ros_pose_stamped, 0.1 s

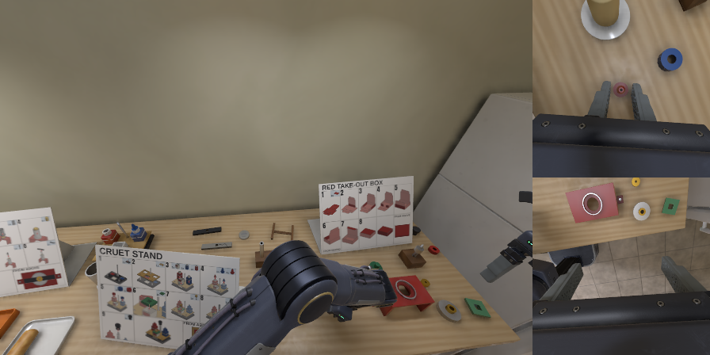R 253 -536 338, 0 0 -100, 0 -100 0, 110. L 317 -186 44, 19 43 -88, 91 -42 0, 29. Base. Camera 59 -4 744, 80 -1 -60, -1 -100 0
right_pose: {position: {x: 0.2530, y: -0.5361, z: 0.3383}, orientation: {x: -1.000, y: 0.000, z: 0.001, w: 0.001}}
right_gripper: {position: 0.1100}
left_pose: {position: {x: 0.3171, y: -0.1861, z: 0.0439}, orientation: {x: -0.817, y: -0.523, z: -0.203, w: 0.131}}
left_gripper: {position: 0.0286}
base: {forward: 0.0000, left: 0.0000, turn_left: 0.000}

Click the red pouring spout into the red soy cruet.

right_pose: {position: {x: 0.2532, y: -0.5361, z: 0.3382}, orientation: {x: -1.000, y: 0.000, z: 0.001, w: 0.001}}
left_pose: {position: {x: 0.3182, y: -0.1850, z: 0.0271}, orientation: {x: -0.818, y: -0.523, z: -0.200, w: 0.130}}
base: {forward: 0.0001, left: 0.0000, turn_left: 0.000}
